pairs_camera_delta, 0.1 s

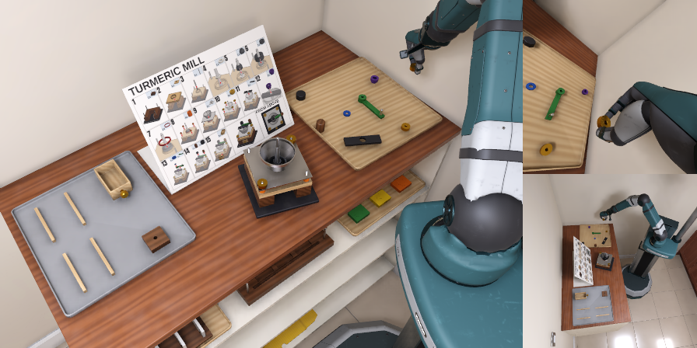R 410 -290 1275, 21 58 79, -14 -78 61, 10, tips 15 29 124, 15 63 125, 6 45 63. Base. Camera 1029, -1 -62 -78

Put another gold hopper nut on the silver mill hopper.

position x=+0 y=+0 z=+0 grip=-10 thumb thumb_x=+0 thumb_y=+10 thumb_z=-3 index index_x=+1 index_y=-10 index_z=-3 middle middle_x=+0 middle_y=+0 middle_z=+0 | base forward=+0 left=+0 turn_left=+0.1
